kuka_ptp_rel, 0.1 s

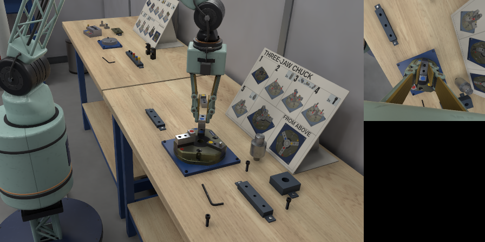R joints 35 24 114 0 42 84, 565 -372 112, 0 0 -100, 87 -49 0, 24. Torso joints 28. Base. Camera 53 -1352 717, 35 79 -50, 92 -39 3

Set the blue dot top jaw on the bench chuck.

PTP_REL {A1 0.00, A2 0.02, A3 0.08, A4 0.00, A5 -0.12, A6 0.00}
GRIP(0.0)
